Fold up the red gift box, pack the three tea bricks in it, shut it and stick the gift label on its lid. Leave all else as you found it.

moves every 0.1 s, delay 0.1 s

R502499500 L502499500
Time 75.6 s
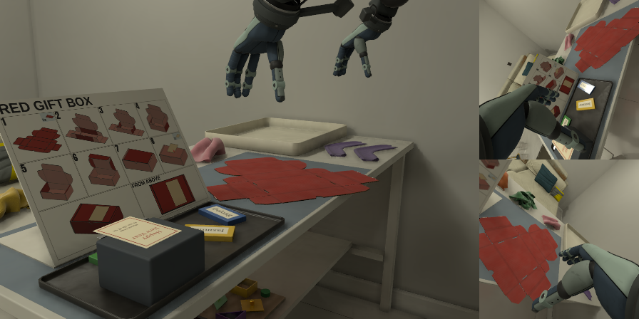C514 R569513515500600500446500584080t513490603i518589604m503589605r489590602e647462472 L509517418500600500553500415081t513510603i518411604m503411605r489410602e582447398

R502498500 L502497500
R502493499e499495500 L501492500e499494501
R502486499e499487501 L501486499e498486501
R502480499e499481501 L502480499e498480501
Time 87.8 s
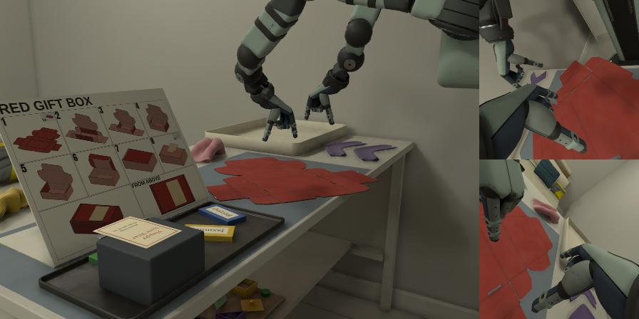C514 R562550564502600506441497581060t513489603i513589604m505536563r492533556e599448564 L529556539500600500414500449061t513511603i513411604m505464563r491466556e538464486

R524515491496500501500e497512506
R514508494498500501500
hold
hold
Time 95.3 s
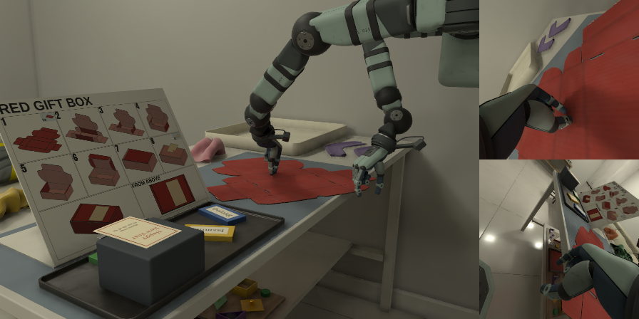C514 R584588516503600494407500464028t513511605i513567605m505536562r491534556e592481567 L527585559500600501457501410002t513472605i514453606m505464562r491466555e541492492

Lt500494500
Lt499495499
Lt501485494i503515494m500500499r500500499
R500500501 Lt503472485i506528484m500500497r500500497
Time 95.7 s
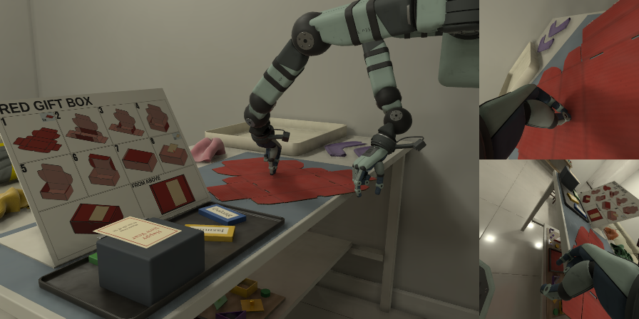C514 R584588516503600494407500464028t513511605i513567605m505536562r491534556e592482567 L526585558500600500457500410000t514467605i514457605m505464562r491466555e541492492

Lt505463476i509536474
R500500501 Li508534474m500500497
Lm500500497r500500498
Lr500500498
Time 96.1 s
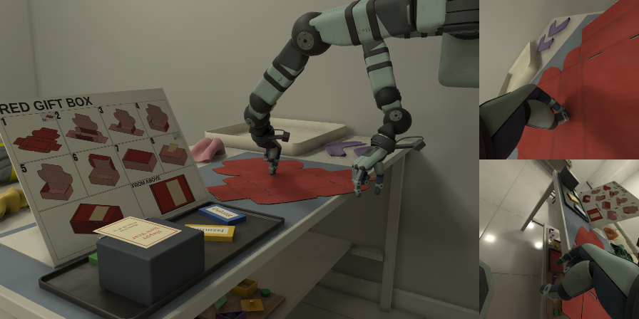C514 R584588516503600494407500464028t513511605i513567605m505536562r491534556e592482567 L527586558500600500457500410000t512466604i515461604m505463559r491466553e541492492

R500499501 Lm500500497r500500498
Lt506492498i500501500m500500498r500500498
Lt508482489i502507494m500500499r500499498
Lt506489495i500502499
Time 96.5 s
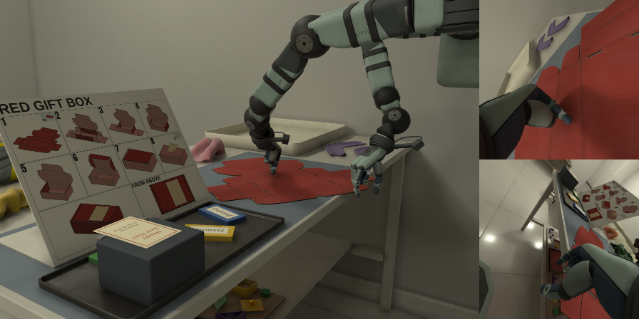C514 R584588517503600493407500464028t513511605i513567605m505536562r491534556e592481567 L527587559500600500456500410000t509449596i519480593m505461556r491466550e541493492

Lt506496499i500499501r500499499
Lt505494498i500501500m500502500
Li500502499
Lt504498499i500499500r500500501
Lt504503502i499496502m500502500
Lt504501501i499496502m500503501r500500502
Lt505494497i500501500m500502500r500500501
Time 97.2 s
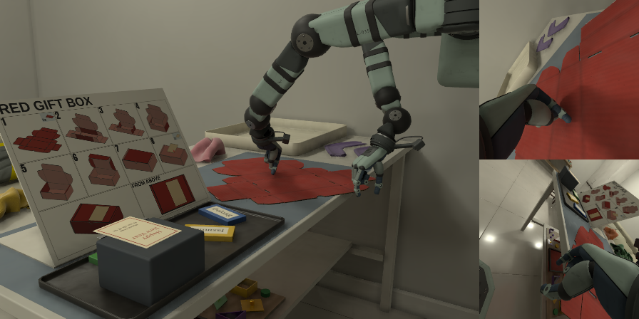C514 R584588516503600494407500464028t513511605i513567605m505536562r491534556e592481567 L527587558500600500457500410000t509450598i516476596m505460558r491465550e541493492

Lt505498499i501498501
hold
Lt505492496i501504497
Lt506488494i501506496r500500499
Lt506488493m501501499
Lt505493496i500501499
Lt504500501i499497502
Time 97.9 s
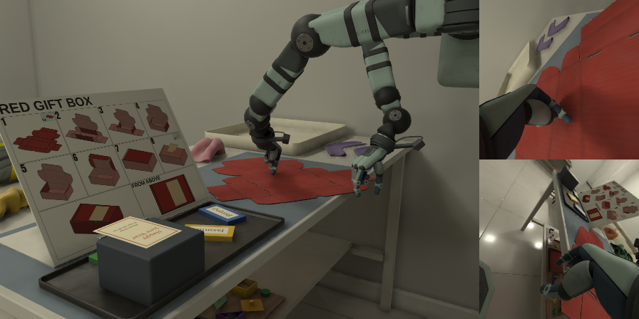C514 R584588516503600494407500464028t513511605i513567605m505536562r491534556e592481567 L527587558500600500457500410000t510448597i518477596m505460558r491465550e541493492

Lt505493497i501503498m500502500
R501500500t500501500i500499500 Lt505492496i501503498
R501500502500499500500t500505500i500495500 Lt504501501i499495503
R501500504500498500500 Lt504503502i499493504m500502500r500500501
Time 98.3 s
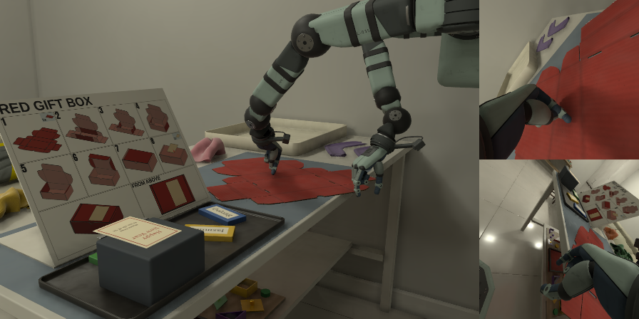C514 R584588516503600493407500464027t513511605i513567605m505536562r491534556e592481567 L527587558500600500457500410000t509449598i518477596m505460558r491465549e541493492

R501500505t500505500i500495500 Lt504501501i499495503
R500501503t500504500i500495500 Lt505500500i501497502m500502500
R500501502t500504500 Lt504501501i501497502
R500500501t500504500i500496500 Lt505499500i501498501
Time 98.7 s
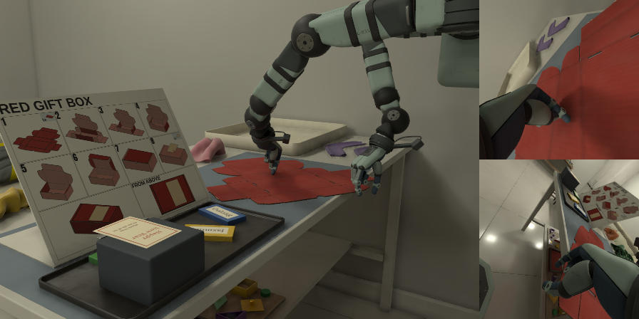C514 R584588518503600494408500462018t513517605i513560605m505536562r491534556e593481568 L527587558500600500457500410000t509450598i517475597m505460558r491465550e541493492

R500500501t500504500i500496500 Lt506492496i502505497
Rt500504500i500496500 Lt505498500i500499501
Rt500505500i500496500 Li499497502
Rt500505500i500495500 Lt505499500
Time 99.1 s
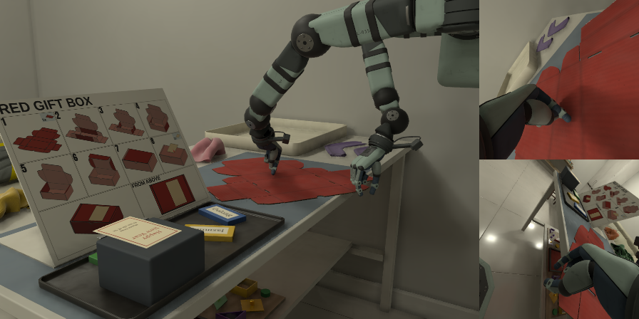C514 R584588519503600494408500462012t513522605i513556605m505536562r491534556e593481568 L527587558500600500457500410000t509450598i517474598m505461558r491465550e541493492

Rt500504500i500495500 Lt505502501i500496502
Rt499505500i500495500 Lm500502500
Rt499505500i500495500 Lt505497499i500498501
R501499499t500505500i501495500 Lt506489494i501505496m500501499
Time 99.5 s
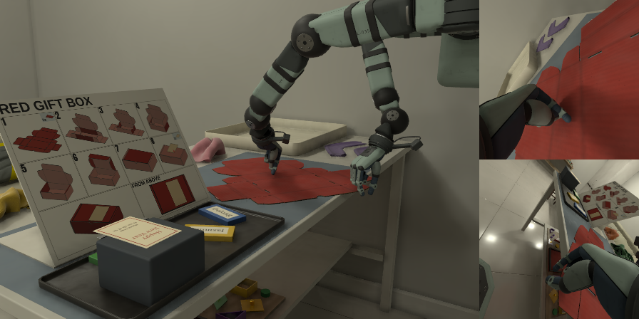C514 R584589519503600494407500462003t513527605i513550605m505536562r491534556e593481568 L527587558500600500457500410000t509451598i518476597m505461558r491465550e541493492

Rt500505500i501495500 Li501506496r500500499
R501500499t500505500i501495500 Lt505491496i500502499
Rt500505500i500495500 Lt505491495i500502498
Rt500504499i500496499 Lt505493496i500503498
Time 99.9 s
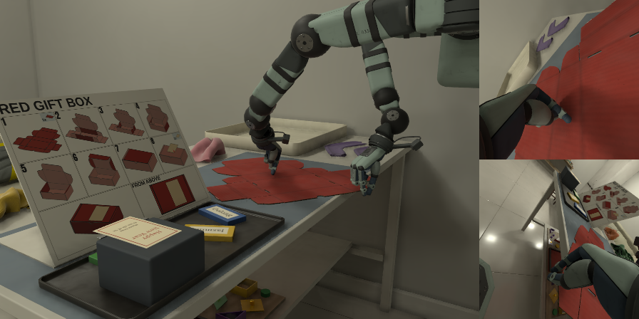C514 R584589518503600494407500462000t513533605i514545606m505536562r491534556e593481568 L527587558500600500457500410000t509449598i518477596m505460558r491465550e541493492

Rt502517493i503482492m500500498r500500498 Lt505495498i500500501
Rt504529485i506472484m500500497 Lt505491496i501502499
Rt506538475i509464473r500500497 Lt505491495i502507495
Rm500500497 Lt504500500i500500499
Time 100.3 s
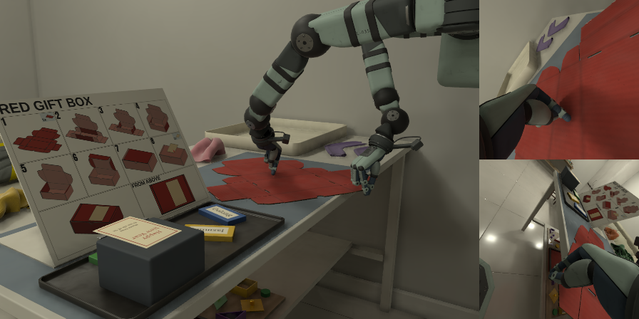C514 R584589518503600494407500462000t510536604i515541605m505537560r491534554e593481568 L527587558500600500457500410000t509449598i517475598m505460558r491465549e541493492

Rt507521490i504480489m500500497r500500498 Lt504502502i499496503m500502500
Rt506506499i499505504m500500498r500500498 Lt505494497i500501499r500500501
Rr500500498
Rt505499502i498509505m500499499r500501498 Lt505501501i499493504
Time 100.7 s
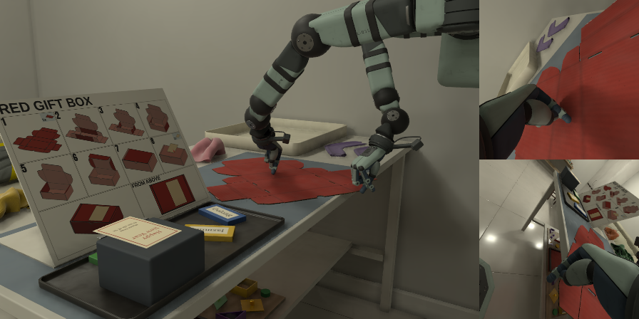C514 R584589518503600494407500462000t508549599i518523596m505539558r491534551e593481568 L527587558500600500457500410000t509450598i518478595m505460558r491465550e541493492

Rt504488506i496518509m500498500r500501500 Lt505498500i499495504
Rt504488505m500497500r500500502 Lt505494497i500499501
Rm500497501r500499504 Lt504498499i499497502
R502499503m500498502 Lt504501501i499496502
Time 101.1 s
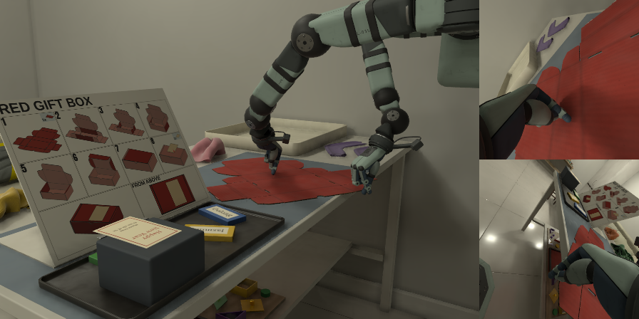C514 R584589518503600494407500462000t507543602i516532601m505538560r492535551e593481568 L527587558500600500457500410000t509450598i518476597m505460558r491465550e541493492

R503499509t509524485i505480486m500499500r500500501 Lt505494497i500501499
R505499513t510528482i505477482m500500497r500500498 Lt505491495i501504497
R507500513500501500500t505493503i498511504 Lt506492496i501502499r500500499
R508500513i497517508m500499500r500500499 Lt506492496i501501499
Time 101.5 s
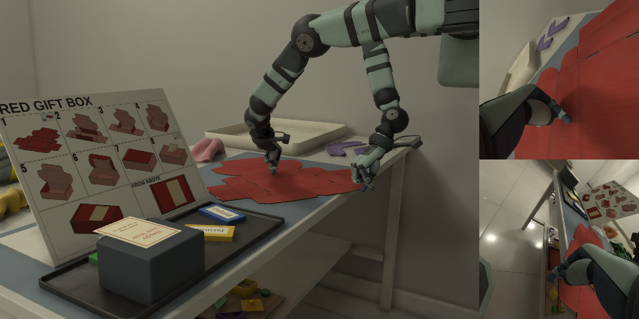C514 R585588522503600494407500462000t508548599i518522595m505538559r492534552e594481570 L527587558500600500457500410000t509449598i518478595m505460558r491465550e541493492

R509500514500501500500m500498502r500500502 Lt505491495i501504497m501501499
R510500515500502500500t511530479i505478482m501499499r500501499 Li501503498
R509499516i506475479m501500497r500500498 Lt505491495
R509499517500502500500t505492504i498512505 Lt505490495i501504497
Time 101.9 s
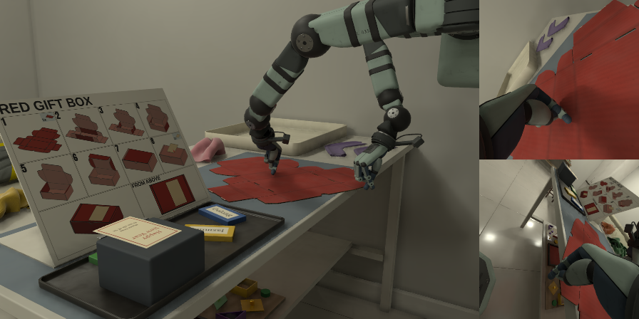C514 R589588528503600493407500465000t508547600i517526598m505538559r492535552e596482575 L527587558500600500457500410000t510449597i518478596m505460558r491465549e541493492

R508500519500502501500t504488506i496520511m500498500r500499500 Li501505496r500499499
R509500520500502501500t505488505i496520510m500497502r500500502 Lt505492496i501503498
R509499521500502500500t511533479i506477479m500498500r500500501 Lt504500500i499495503m500502500
R509499521500502500500i507473476m500500497r500501499 Lt504500501i499494504r500501501
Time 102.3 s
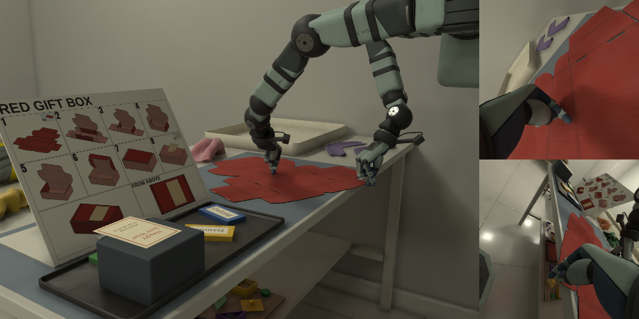C514 R592588537502600493406500467000t507544602i516532601m505537560r492534552e601482581 L527587558500600500457500410000t510449598i518478595m505459558r491464549e541493492

R508500521500502500500i506477478r500500498 Lt504498500i499496503
R507500520t509527482i503486487m500500498r500500498 Lt505493497i500501500
R505499518500502500500t510527482i502489491m500500499r500500498 Lt504503502i498492505m500502500r500500501
R504499516r500501498 Lt504507503i498491504r500500501
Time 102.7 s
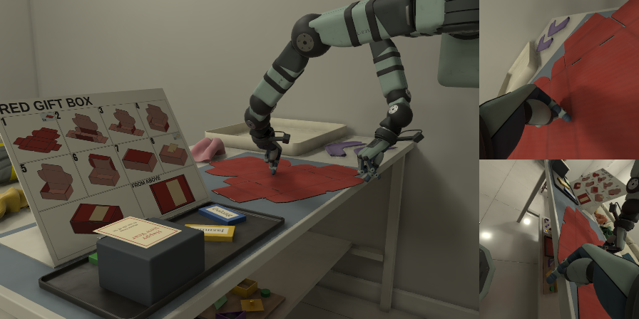C514 R595588546502600493405500469000t507551599i518521594m505542558r492534550e605481587 L527587559500600500457500410000t509450598i517474598m505460558r491465550e541493492

R503499516i503486486r500501498 Lm500503501r500500502
R502499514500501500500t505486505i497518508m500496501r500501500 Lt505502501i500497501
R501499511t505485505m500495502r500499503 Lt505497499i501504498m500502500
R501500508500501500500m500495503r500499505 Lr500500499
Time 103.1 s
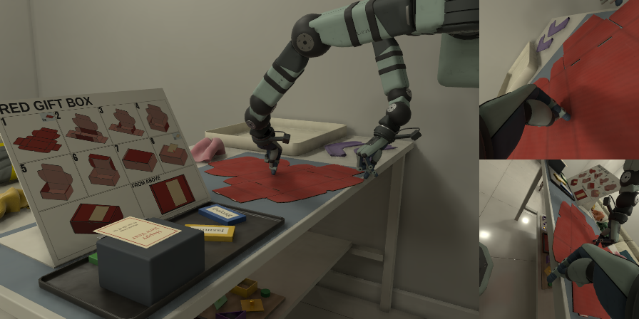C514 R596588552502600493404500471000t507548601i517525597m505542558r492535548e609480591 L527587559500600500456500410000t508451598i516471600m505462558r491465551e541493492

R500500506m500496502r500499505 Lt506500501i501500500m500501499r500500499
Rt510531479i507473478m500498499r500500501 Lt505503502i499496502m500502500
R500499501t509530483i505478484m500500497r500500498 Li498493503
Rt509530482i505478482m500500497 Li499493504r500500501
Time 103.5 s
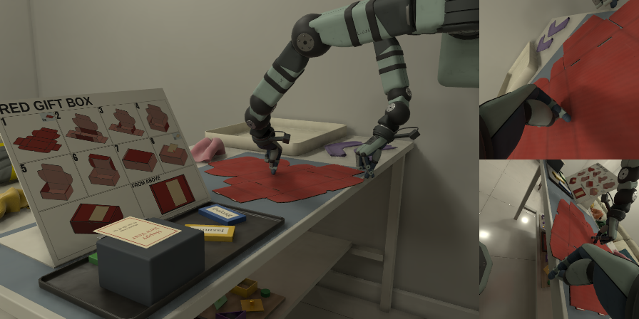C514 R596588554502600493404500472000t508545601i517526598m505538560r492534553e610479592 L527587559500600500456500410000t508452599i517474598m505462558r491465551e541493492

Rt510529483i504486488m500500498r500500498 Lt506499500i499496502
Rt510529481i503488489m500500498r500500498 Lt506497499i500499501
Rt511530480i503487488m500500498r500500498 Lt506496499
Ri504486486m500500498r500501498 Lt506496499i501500500m500501499r500500499
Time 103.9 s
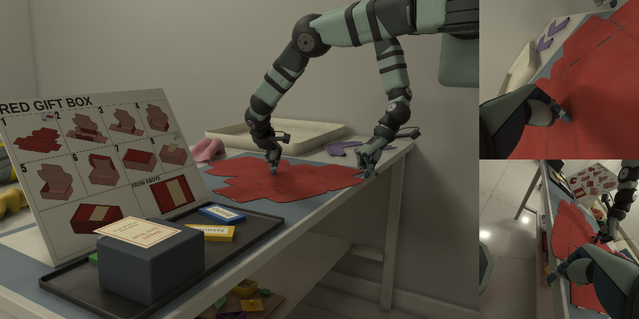C514 R597588554503600493404501472000t507548601i518522595m505541559r492534550e610479592 L527587559500600500457500410000t508452599i517474598m505462558r491465552e541493492

R497499500t510529480i503486487r500501498
Lt506499501i499496502
Ri503488489r500501499
Ri503487487r500501499 Lt506502502i499493504m500501500
Lt505508504i498488506m500502501r500500501
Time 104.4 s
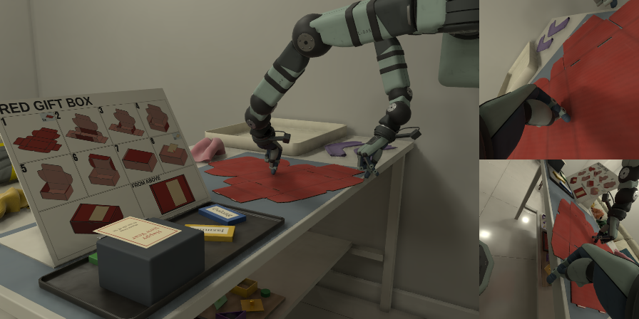C514 R597588555503600493404501472000t508549600i518521595m505543559r492536547e610479592 L527587559500600500457500410000t508452599i516474598m505462558r491465551e541493492

Ri503487488 Lt505511505i498485507m500502502r500501503
Ri503489490 Lt505511505m500502503
Lr500501503
Ri503487488 Lm500501503
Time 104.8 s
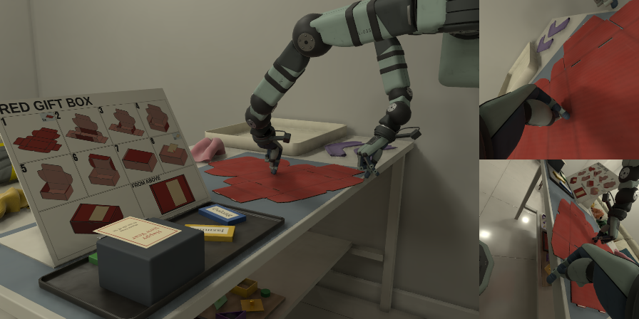C514 R597588555503600493404501472000t508550600i518521594m505543559r492536547e610479592 L527586559500600500456500410000t507455601i516467602m505463559r491466553e541493492

Rt509527481
Lr500500501
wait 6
R500493498 L500501498
R503486497t509526482i503488489m500499499 L501498499
R502473501500502499500t507513492i501498498m500498501r500499502 L501493499
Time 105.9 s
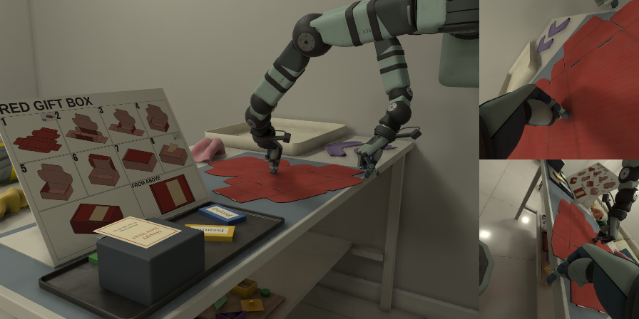C514 R597587554502600493404500472000t508552599i518521594m505543558r492536547e610479592 L527586559500600500456500410000t507455601i516466602m505463560r491467555e541493492

R497462508500506499500t505489503i497519508m500496504r500499504 L500486495500499500500m500500502
R487463522501513498500t500472506i495531511m500494505r500497506 L496482475499495501500t506510503i498488504
R479471535502519496500t503476505i495534511m500494503r500498506 L494482454497490501500t506516503i497482504
R474475542502522495500t501478504r500499505 L491485442496487501500t506519502i497478503
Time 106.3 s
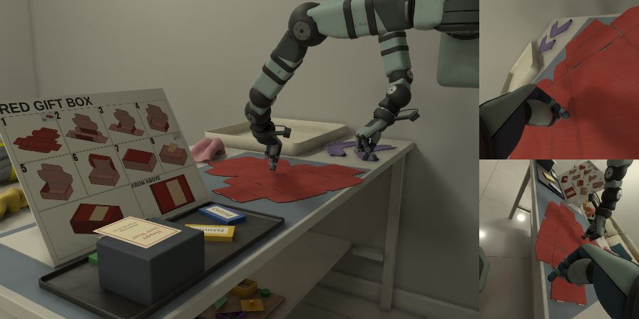C514 R595574559503600493402502481000t508546600i517530598m505540562r492534551e612463591 L526582555500600499459499409000t507459602i515466602m505463561r491467555e539484490

R472476544502523495500t502486502 L490488439496486501500t506516502i498482502
R471476545502524496500t503492501 L491491438496485501500i499489499
R471476545502524496500 L493492439495484502500t501504500
R473477544502523496500 L495496440493481503500e494479468
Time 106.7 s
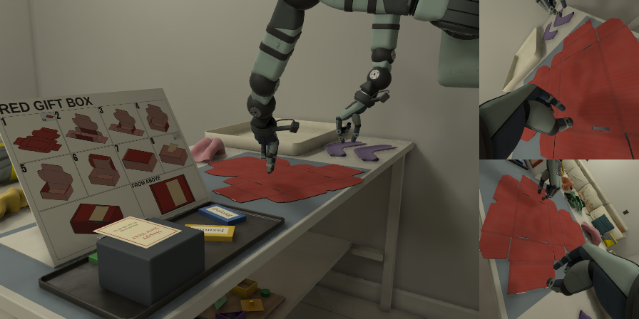C514 R583564578508599494401509515010t510524604i513556606m505537563r492533555e611445581 L522577530499600493479493402010t512477605i513446606m505463562r491467555e533468476

R475479540502521496500 L497500440491478504500
R481484530502516497500 L500505442490476504500
R488490520501511498500 L501509448491476505500
R495495510 L503514464493482504500
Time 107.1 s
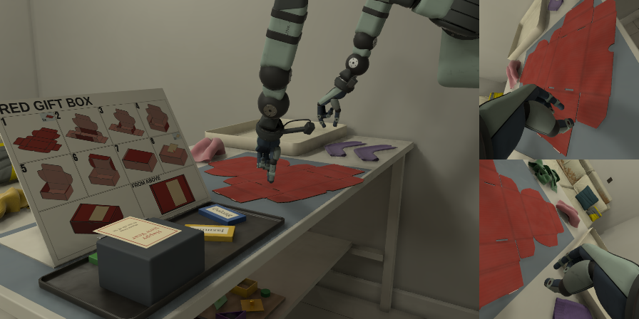C514 R573555595512599494411513543012t512522605i513556606m505537563r492533556e611439574 L521577504497598481511481402012t513478604i513444605m505463562r491467555e531460464

L505517482496490502500
L507516496498496501500
L509513503
L513507505
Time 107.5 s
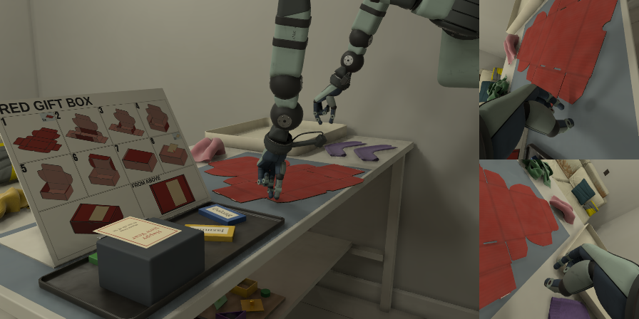C514 R571554597512599493413514547012t512522605i513556606m505537563r492533556e610439573 L522583494498597474529476408012t513478604i513444605m505463562r491467555e530463463

L516502504
L518500502
L518499501
L517500501
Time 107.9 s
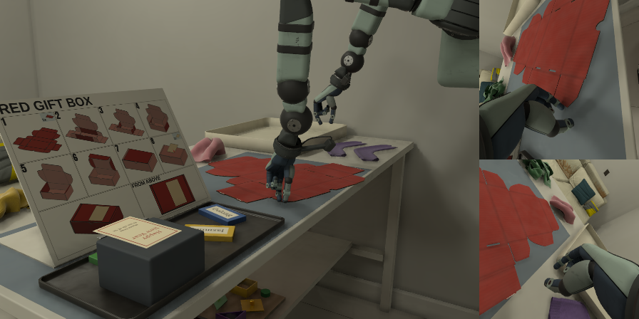C514 R571554597512599493413514547012t512522605i513556606m505537563r492533556e610439573 L528585495498597474530476408012t513478604i513444605m505463562r491467555e530465466

L517500502i500499500
L517499502
L517499503i500498501
L516499504
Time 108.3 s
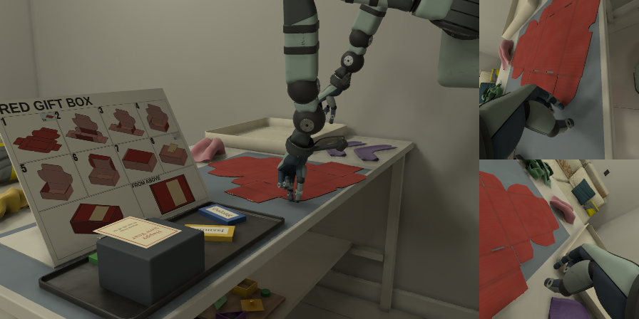C514 R571554597512599493413514547012t512522605i513556606m505537563r492533556e610439573 L534585496498597474530476408012t513478604i513444605m505463562r491467555e531465468

L517499504
L516500504
L514501503
L509500502
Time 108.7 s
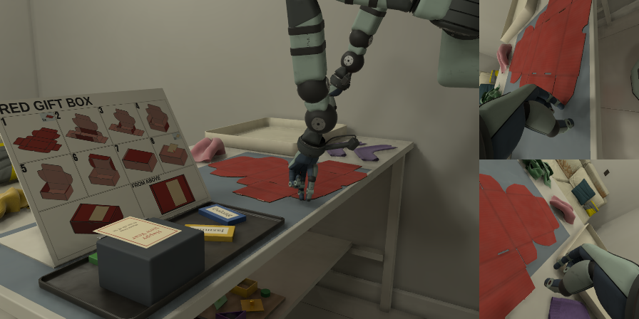C514 R571554597512599493413514547012t512522605i513556606m505537563r492533556e610439573 L542585498498597474530476408013t513478604i513443606m505463562r491467555e532465472

L504500500
Li499500499
hold
R501500500 L500498499
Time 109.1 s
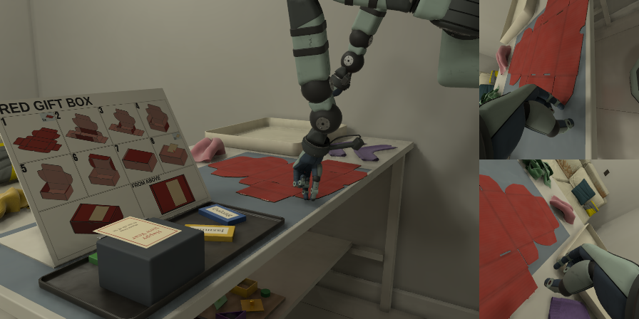C514 R571554597512599493413514547012t512522605i513556606m505537563r492533556e610439573 L544585498498597474529476408013t513478604i512443605m505463562r491467555e532466473

R500504500501501499500 L500488498
R499509501502501498500 L499478500500502500500t500502500i500497500
R496516501502500497500 L498476516503509499500t500506500i500494500
R495522501502501496500 L498480536506517497500t500509500i500491500
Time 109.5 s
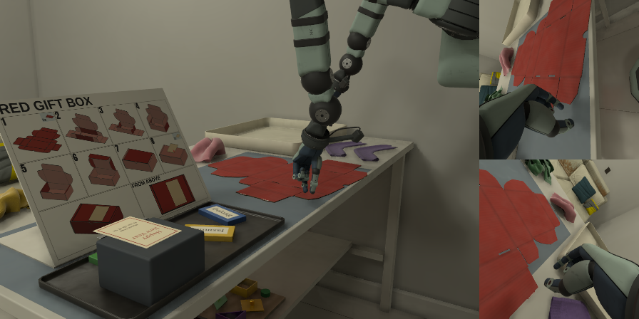C514 R571557598514599495414515548012t512522605i513556606m505537563r492533556e609440573 L543579499497597474527476407014t513479604i512442605m505463562r491467555e533461472

R494527503503501495500 L498488550508524496500t500509500i500492500
R493531504504501494500 L497495557509527495500
R493533503504501494500 L497498559509527495500t500503500
R493531502504501494500 L497499560509527496500
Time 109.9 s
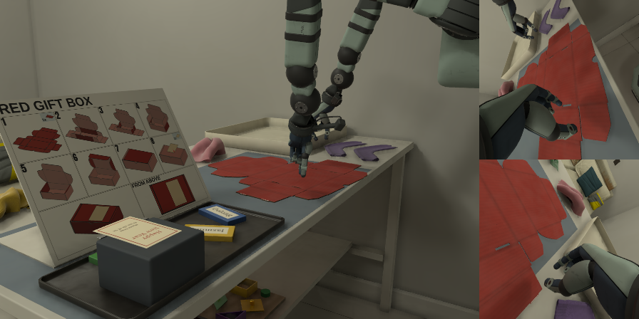C514 R568569599522597499416520550012t512522605i513556606m505537563r492533556e602451572 L542575521497599487491487401028t512488605i512433605m505463562r491467555e535459475

R495526501503501495500 L498504559509527496500
R495520501502501497500 L500509556508526496500
R497515500 L503516544505520498500
R498513498501500500500 L504520530502513500500
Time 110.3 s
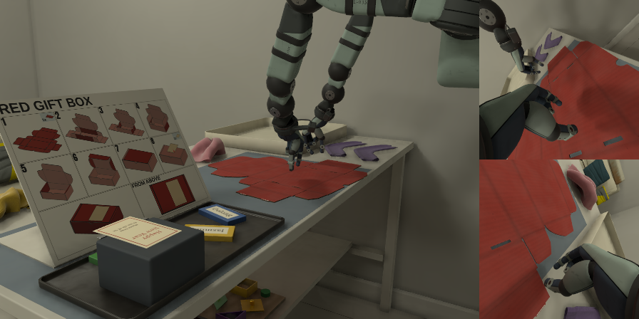C514 R565580600529596502418524552012t512522605i513556606m505537563r492533556e596462570 L541578546500600500454500411028t512489605i512433605m505463562r491467555e537470486

R499511497501500500500 L503521515500507500500
R498510496 L502520504
R497507495 L501518499
R496503494 L500516497
